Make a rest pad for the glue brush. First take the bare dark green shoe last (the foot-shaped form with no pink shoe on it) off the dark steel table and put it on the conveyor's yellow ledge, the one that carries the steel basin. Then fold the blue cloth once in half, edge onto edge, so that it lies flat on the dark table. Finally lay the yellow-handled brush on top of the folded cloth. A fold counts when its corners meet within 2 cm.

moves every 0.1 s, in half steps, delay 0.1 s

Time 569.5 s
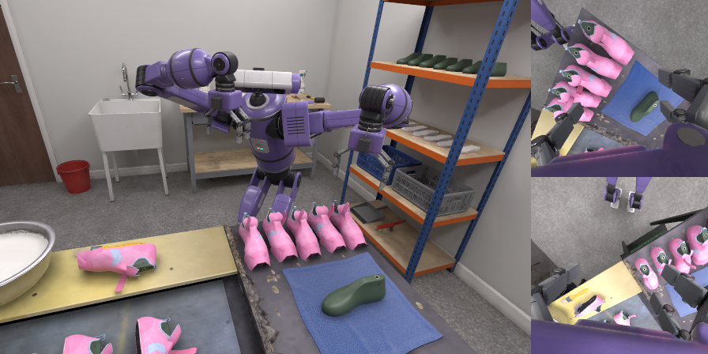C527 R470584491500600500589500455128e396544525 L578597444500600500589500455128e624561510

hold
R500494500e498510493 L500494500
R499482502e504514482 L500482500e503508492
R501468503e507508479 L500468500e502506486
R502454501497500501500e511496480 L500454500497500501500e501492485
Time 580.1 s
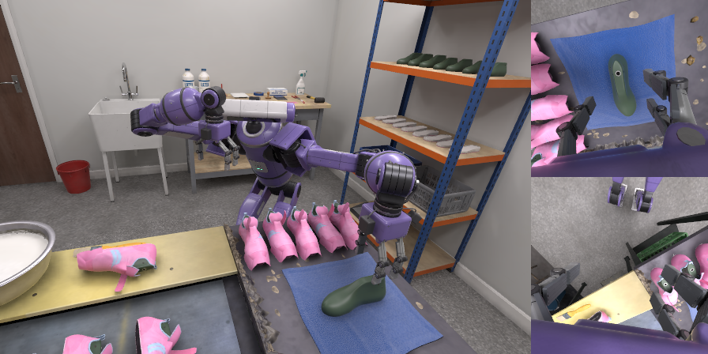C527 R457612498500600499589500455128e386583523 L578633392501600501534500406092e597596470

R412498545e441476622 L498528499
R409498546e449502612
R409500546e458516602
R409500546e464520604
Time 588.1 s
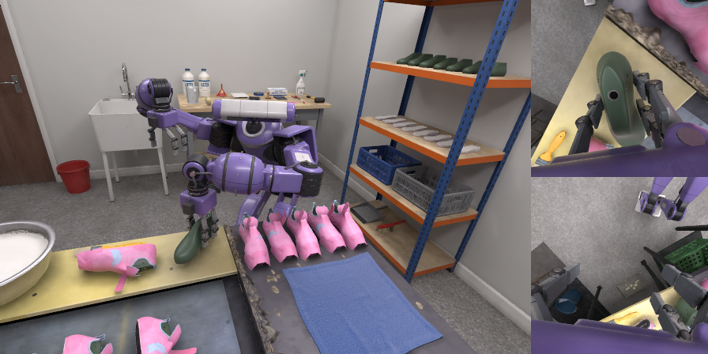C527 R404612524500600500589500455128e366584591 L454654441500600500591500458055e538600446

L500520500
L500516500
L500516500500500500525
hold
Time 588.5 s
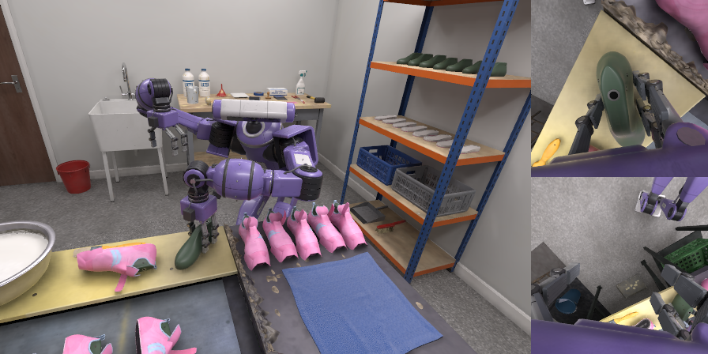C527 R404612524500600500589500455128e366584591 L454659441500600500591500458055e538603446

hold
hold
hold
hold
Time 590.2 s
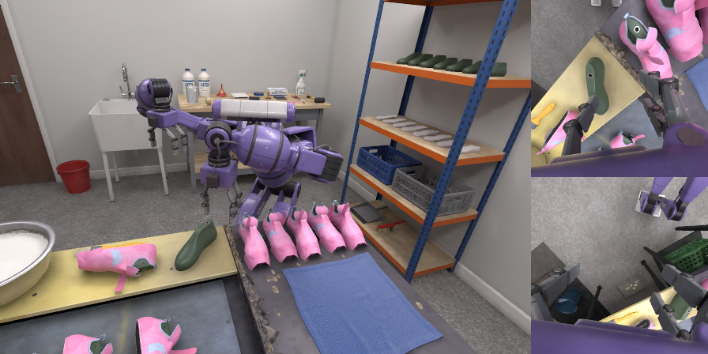C527 R404612524500600500589500455128e366584592 L475625435500600500598500479080e552588449

L606498472501486498500e591494530
L606498474501486498500
L606498474501486498500
L607498474501486498500
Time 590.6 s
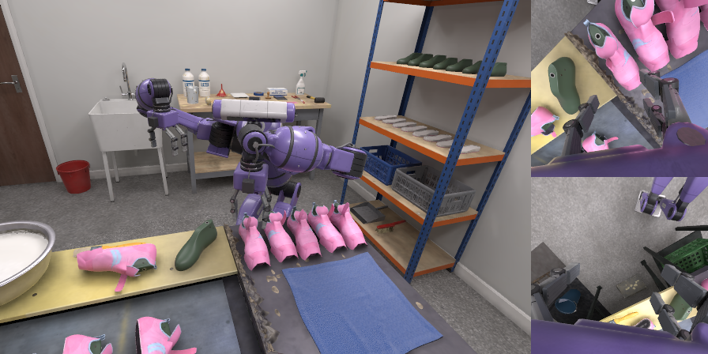C527 R404612524500600500589500455128e366584591 L498625429500600500600500490080e572588456

L608500479501484498500
L607500483500484500500
L606502484500486500482
L609506489501486498500
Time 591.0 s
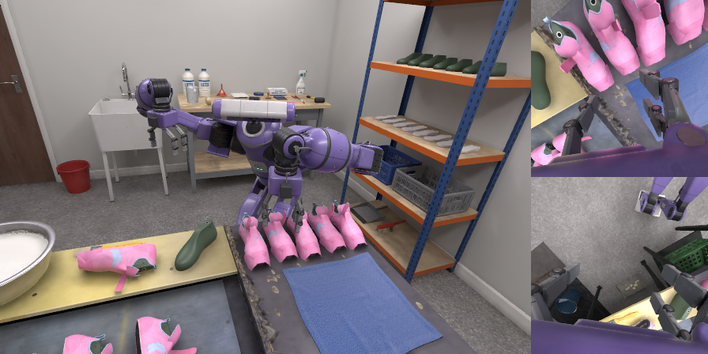C527 R404612524500600500589500455128e366584591 L522625425500600500600500502080e589588465

L609508494501486498500
L608510498500486500500
L609512502500486500500
L609514508501484498500
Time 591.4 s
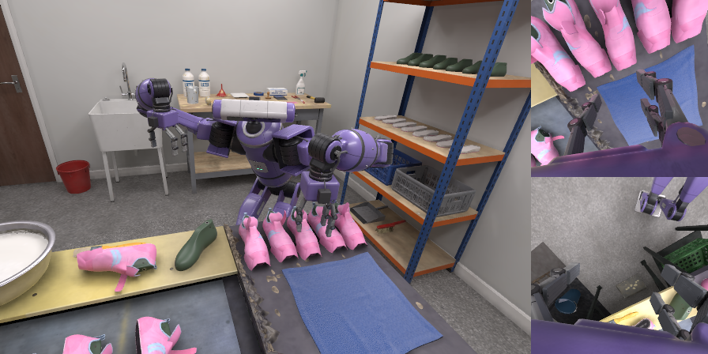C527 R404612524500600500589500455128e366584591 L546627424499600500599501512063e603588479

L608516512499484497500
L604518515498486499500e542494571
L606520518500486500500
L606522518501486498500
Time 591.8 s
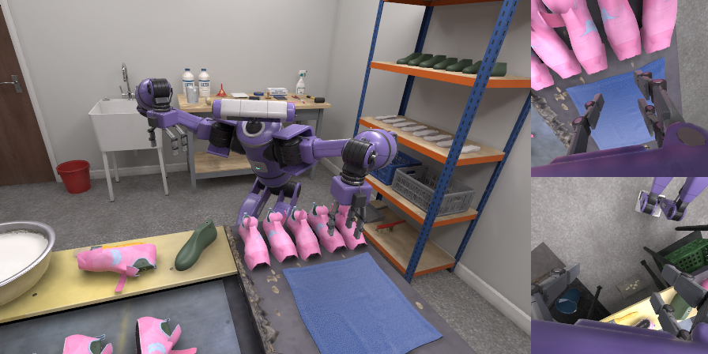C527 R404612524500600500589500455128e366584592 L570631427500600500597501523062e614585495

L603526519501486498500
L594530521
L585532522e517500552
L565526519e513504538
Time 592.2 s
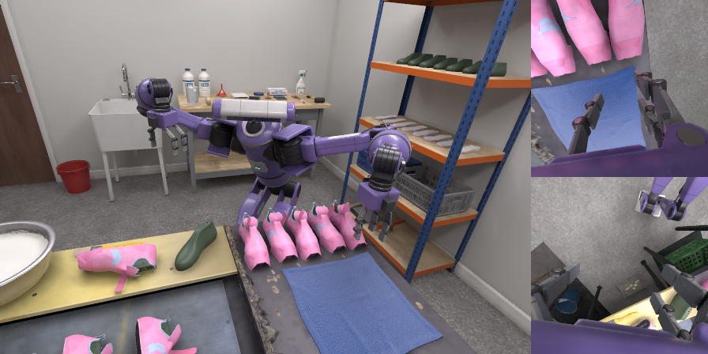C527 R404612524500600500589500455128e366584592 L592637431500600500595500530062e619584509

L542518514
L519508506
hold
hold
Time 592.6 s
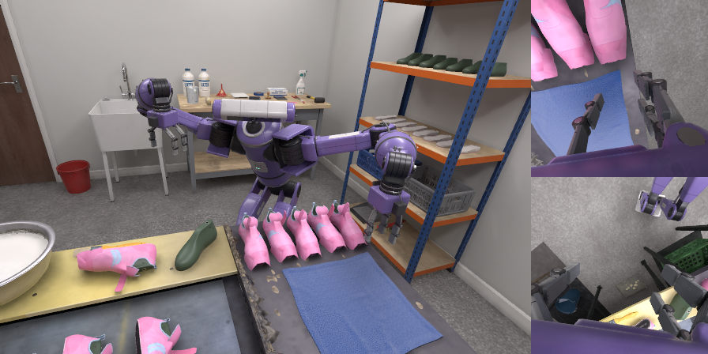C527 R404612524500600500589500455128e366584591 L600640434500600500595500530062e621584515

hold
L500500500
L500512500500502500466
L498534499500508500500
L496554499500514500500
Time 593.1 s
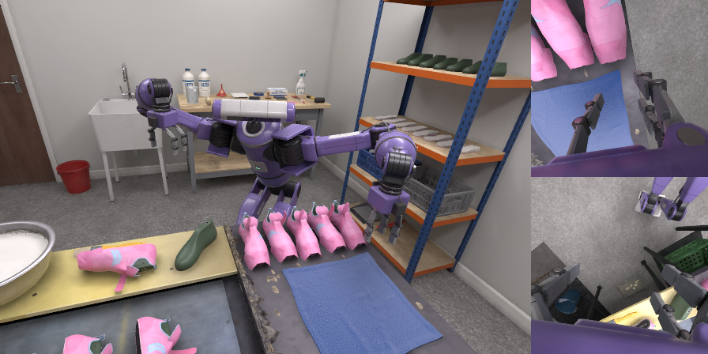C527 R404612524500600500589500455128e366584591 L599641434500600500595500530062e621584515

L496568499500516500500
L496568499500512500500
L497556501
L499540502e503508499
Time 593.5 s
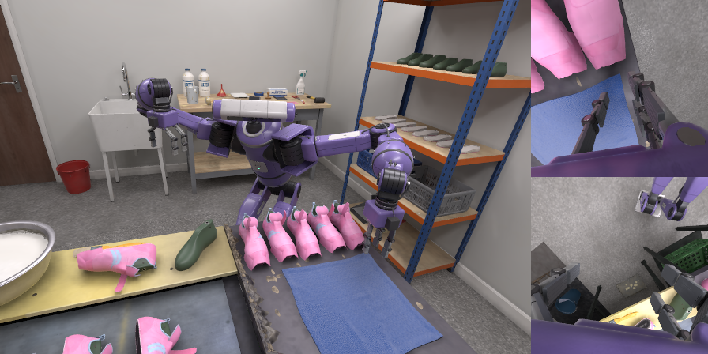C527 R404612524500600500589500455128e366584591 L599655433500600501598500520032e621584514

L500528500
L498518499
L500508500
hold
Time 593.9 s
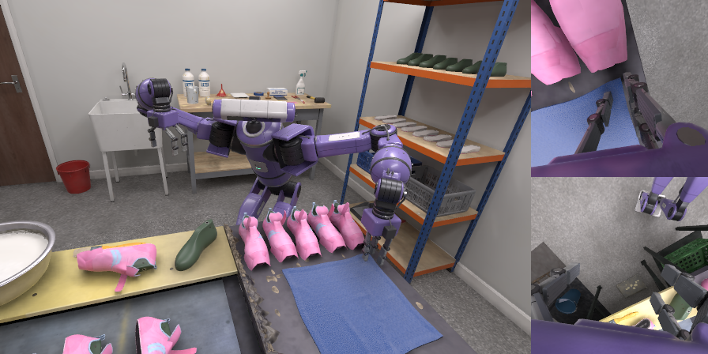C527 R404612524500600500589500455128e366584592 L598661433500600500598500520028e621585513

L502506501
hold
L502506501500500500472
L502508501
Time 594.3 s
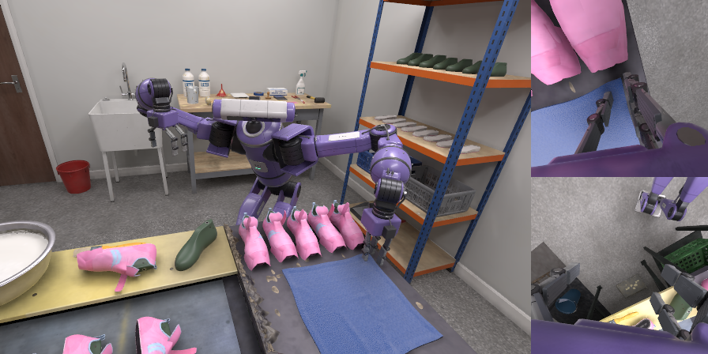C527 R404612524500600500589500455128e366584592 L598661433500600500598500520028e621585513

hold
L502510501
hold
hold
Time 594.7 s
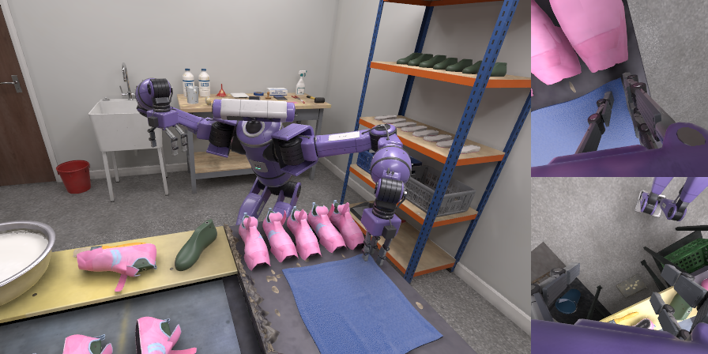C527 R404612524500600500589500455128e366584592 L598661433499600499598501519021e621585514

hold
hold
hold
hold
hold
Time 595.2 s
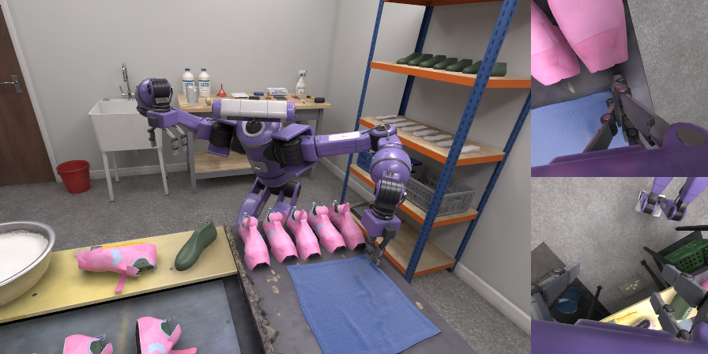C527 R404612524500600500589500455128e366584591 L598662433500600500598500520000e621585513

L492484497502498494500
L481462494503498492500
L470442490503498491500
L459432489504496489500
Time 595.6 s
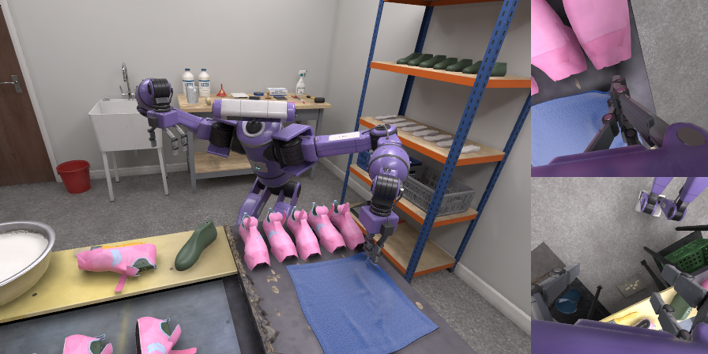C527 R404612524500600500589500455128e366584591 L596657432503600501598497521000e621585512

L448434485504496487500
L439440482504496487500
L429450479504496487500
L420460476504494487500
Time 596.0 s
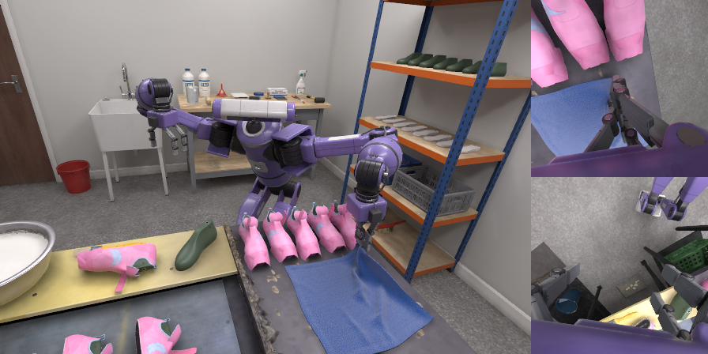C527 R404612524500600500589500455128e366584591 L584643429513599503596487524000e617584503

L414472474504494487500
L412484473504496487500
L411498475502496486500
L415508476502496486500
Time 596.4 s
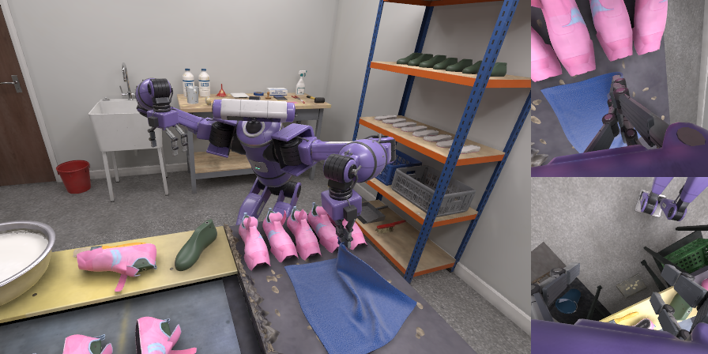C527 R404612524500600500589500455128e366584591 L565637424523597507593476527000e608587485

L421514478504496489500
L427518478503496491500e438514438
L442518483501498492500e448508453
L459514489500498494500
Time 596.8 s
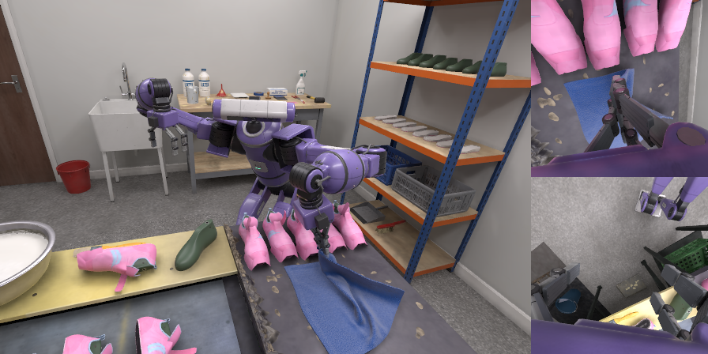C527 R404612524500600500589500455128e366584591 L549641419531595510590468529000e594591469

L480508496
hold
L502500501
hold
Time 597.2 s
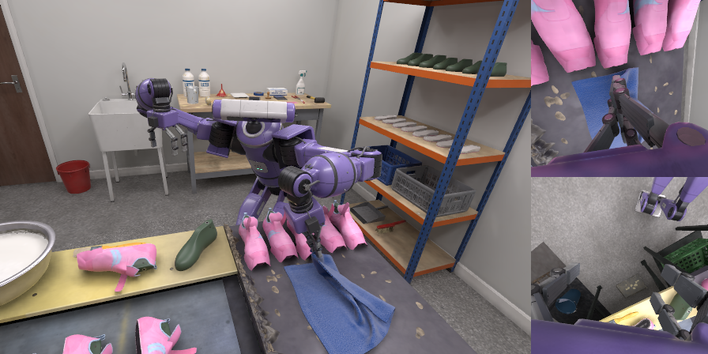C527 R404612524500600500589500455128e366584591 L545642418533594510589466530000e589592465

hold
L498500499
L500500500
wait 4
L486494498
L474490496
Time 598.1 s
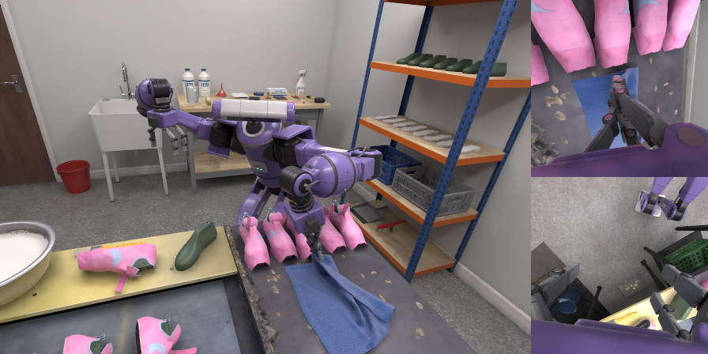C527 R404612524500600500589500455128e366584591 L545642418532594510589466529000e590592465

L470504494
L475520494
L481526494
L487522496
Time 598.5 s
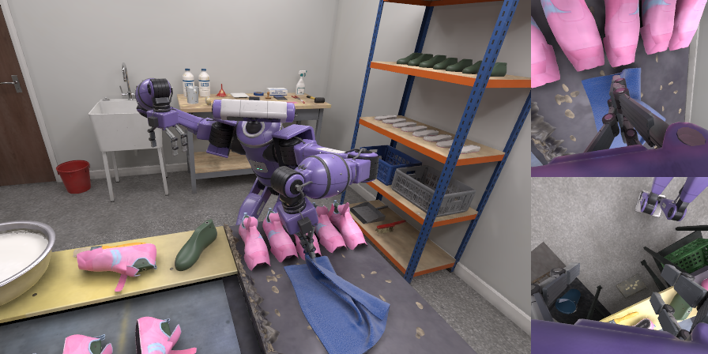C527 R404612524500600500589500455128e366584591 L539643417533594510589466530000e585593462

L492512497
hold
hold
hold
L492516497
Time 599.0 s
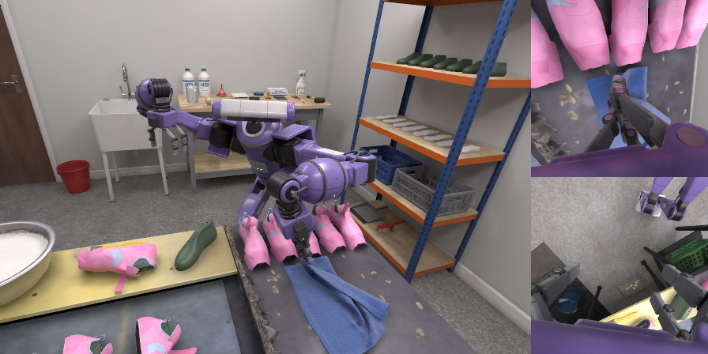C527 R404612524500600500589500455128e366584591 L537646416533594510589466529000e584594460

L484532497
L482544496
L485546495
L489538496
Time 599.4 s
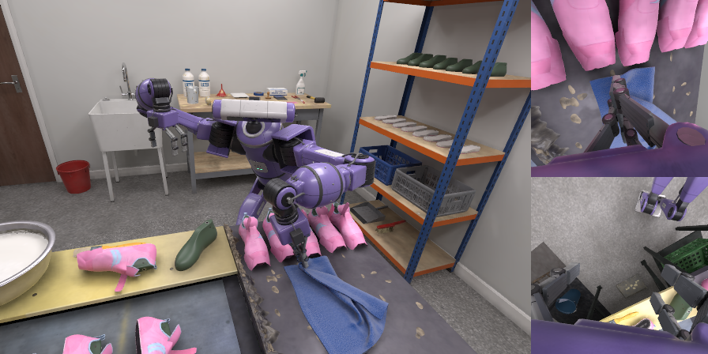C527 R404612524500600500589500455128e366584591 L535652415533594511589466530000e582597459

L492528497500500500530
L496516499
hold
hold
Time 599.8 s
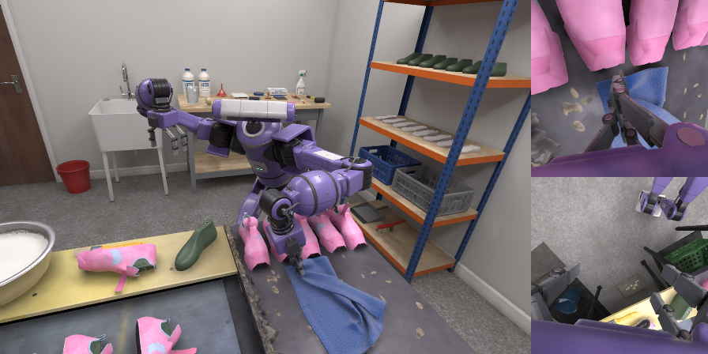C527 R404612524500600500589500455128e366584591 L533658415533594511589465529000e581599458

hold
hold
hold
hold
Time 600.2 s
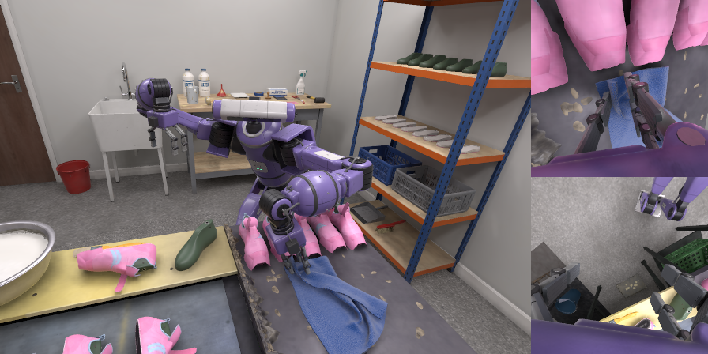C527 R404612524500600500589500455128e366584591 L533658415533594511589466529030e581599458

hold
hold
hold
L496480499499496502500
L491456495496490505500e497484501
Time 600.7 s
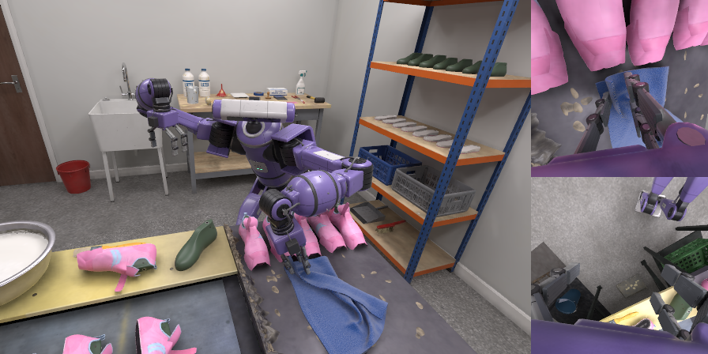C527 R404612524500600500589500455128e366584591 L533658415533594511589466529030e581599458

L498438487493484508500e503478505
L514432477493480508526e508478509
L542448461492478510500e518482514
L568468447492478510500e527488519
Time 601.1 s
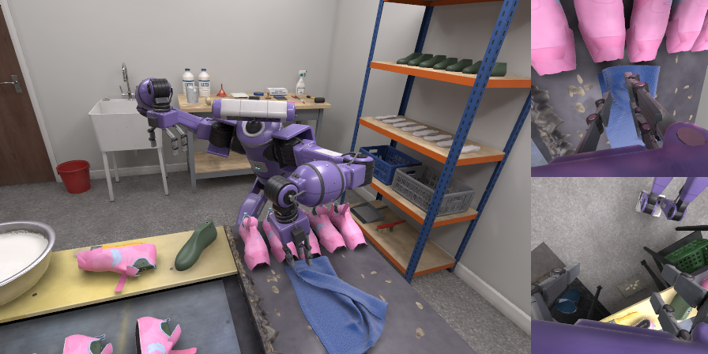C527 R404612524500600500589500455128e366584591 L533646412527596510587472541030e582595459

L582480443492476512500
L585484441492476512500
L585486441490476511500
L584492443491476510500
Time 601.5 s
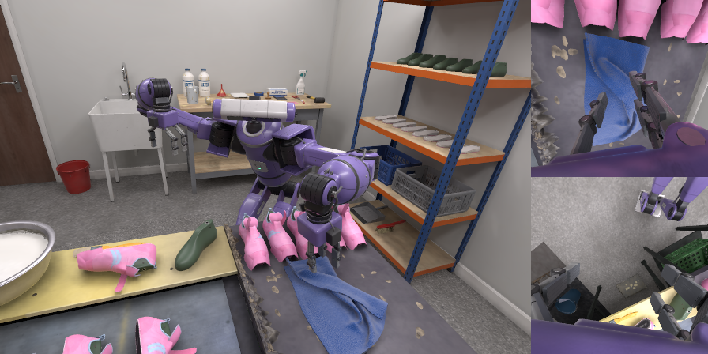C527 R404612524500600500589500455128e366584592 L550640400516598509580482557055e587593463

L586498444491476510500
L584502443490476511500
L581508447491478510500
L573512452491480508500
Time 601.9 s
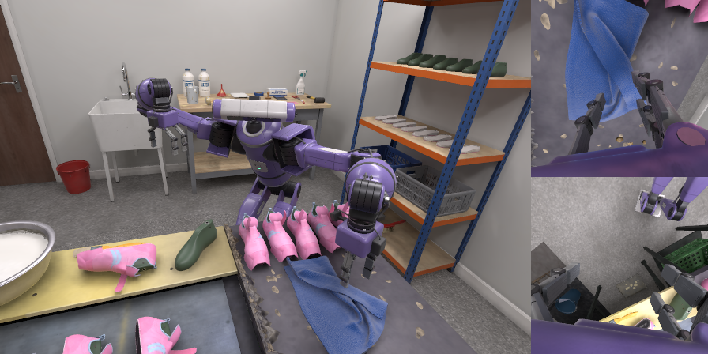C527 R404612524500600500589500455128e366584592 L568639388506600505569493572056e589594464

L554510465492484504500
L535508476495490503500e491500495
L518504489e496498499
L506502496498498499500e501494504
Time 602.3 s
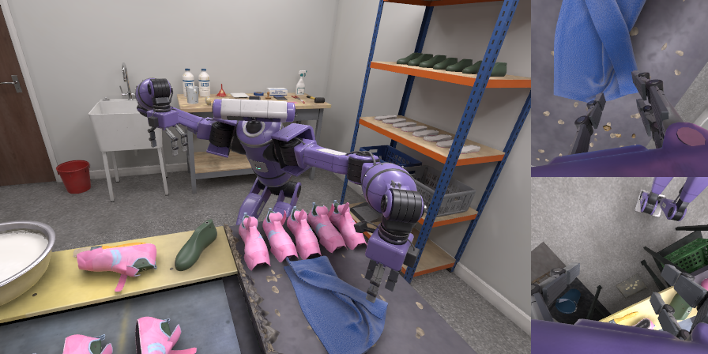C527 R404612524500600500589500455128e366584592 L580641380500600501560499580056e586595462

Le501496503
hold
hold
L502520501500500500464
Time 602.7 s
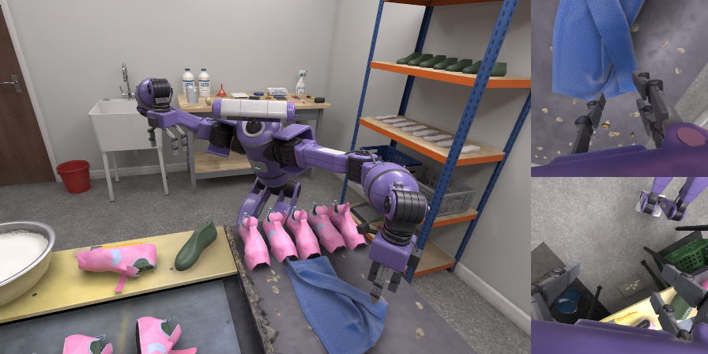C527 R404612524500600500589500455128e366584591 L581641379500600500560500580056e586594462

L504540501500502500500
L504554501
L504556501
L500552500
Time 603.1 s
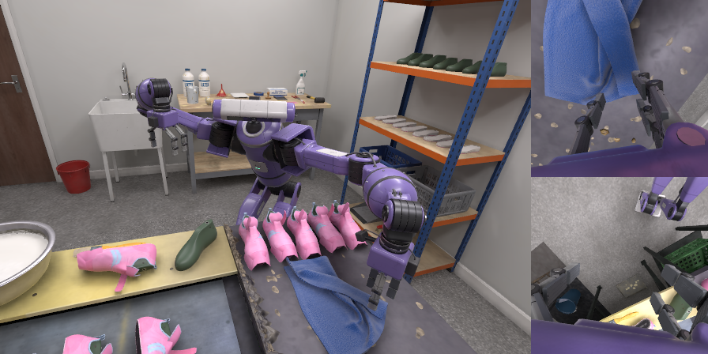C527 R404612524500600500589500455128e366584592 L582649379501600500560499580056e588597463

L500544500
L499532502
L500522500
L500512500
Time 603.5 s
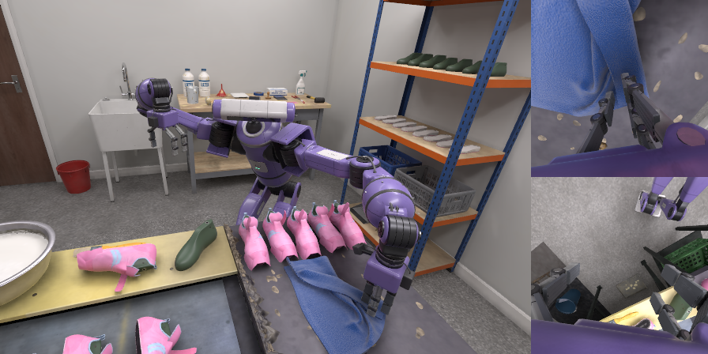C527 R404612524500600500589500455128e366584592 L582659380500600500560499580020e590599463

hold
hold
L500502500500500500490
L500504500500500500490
L500504500500500500490
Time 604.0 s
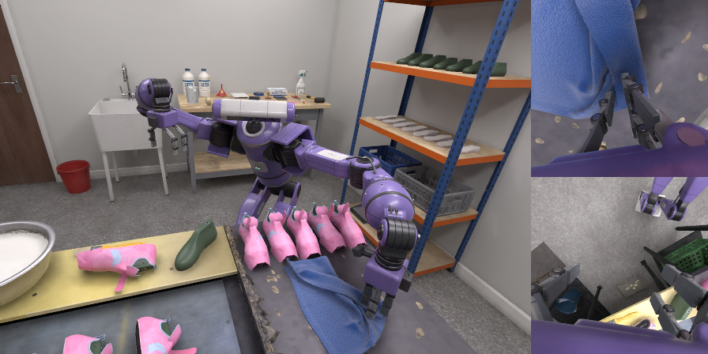C527 R404612524500600500589500455128e366584592 L582660380500600500560499580020e590600463

L500504500
L501504498500500500492
L501504498500500500495
hold
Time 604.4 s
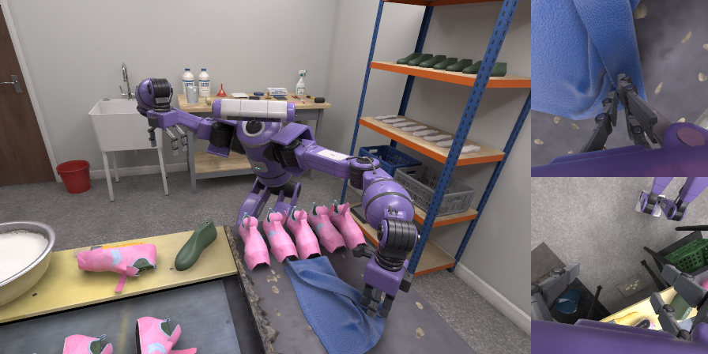C527 R404612524500600500589500455128e366584591 L582661380501600501560499580006e590600463

hold
hold
hold
hold
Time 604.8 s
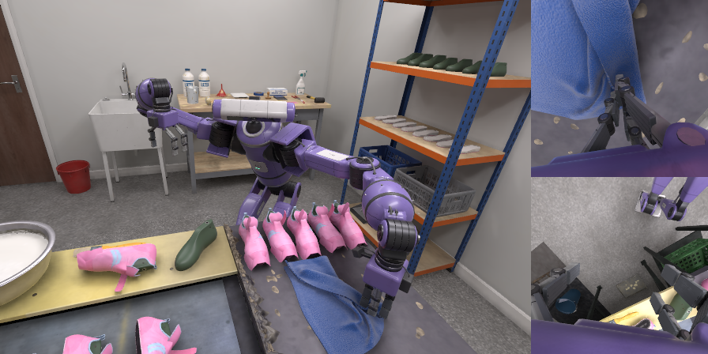C527 R404612524500600500589500455128e366584591 L582661380501600501560499580002e590600463

L496484499
L494466498
L491456495
L489454494
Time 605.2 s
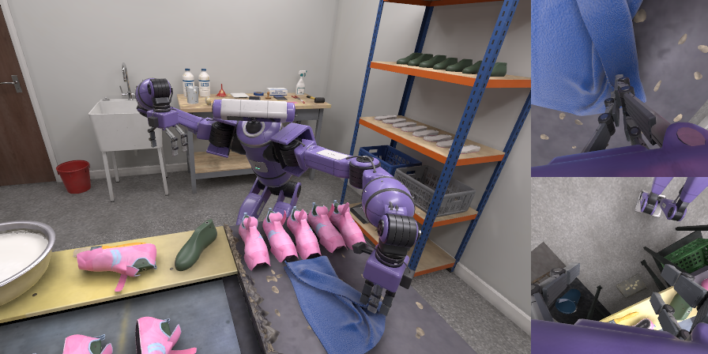C527 R404612524500600500589500455128e366584591 L581656379500600500560499580001e589599463

L488462492
L492472493
L495486496
L498496499
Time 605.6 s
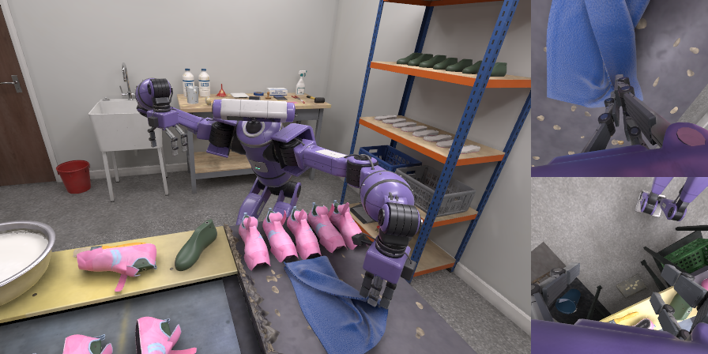C527 R404612524500600500589500455128e366584591 L579648378500600501560499580001e586598461

hold
hold
L500500500
L498498499498502499500
L494494494499506496500
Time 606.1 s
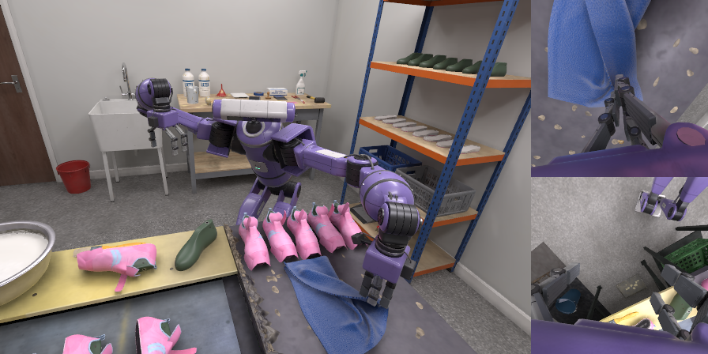C527 R404612524500600500589500455128e366584591 L579648378501600500561499580001e586598461

L487488489499512491500
L474480483498518487500
L467474479499524483500
L464474474499526479500
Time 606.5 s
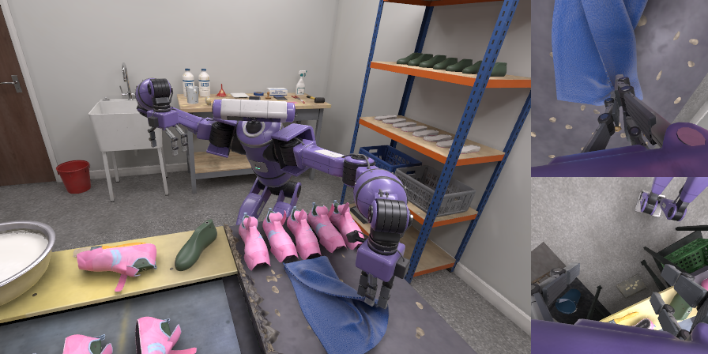C527 R404612524500600500589500455128e366584591 L575645375508600499569495572001e582597459

L461478470499528479500
L459482472499528479500
L459488472497528478500e454488481
L458492469497528478500
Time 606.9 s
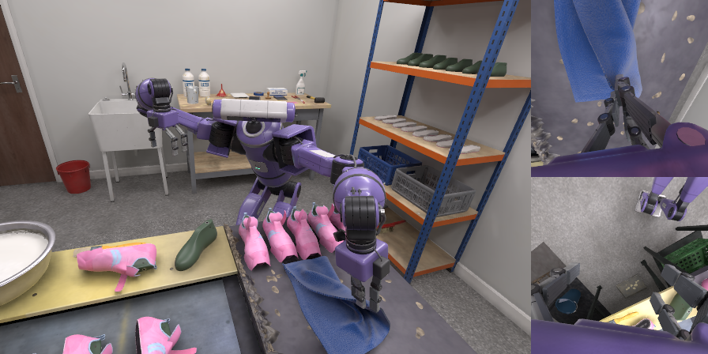C527 R404612524500600500589500455128e366584591 L566640369523597495581484557002e571596454

L458498469499526479500
L459504472498524480500
L464510474497524482500
L475508481498518487500
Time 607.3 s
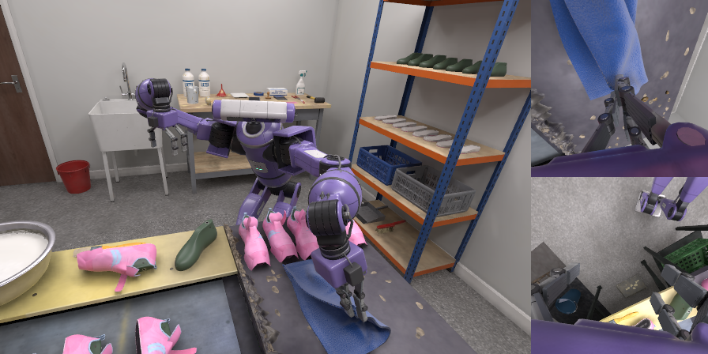C527 R404612524500600500589500455128e366585591 L557640362536592488587471540001e561595450

L485506489499510491500
L492502493499506496500
hold
L500500500
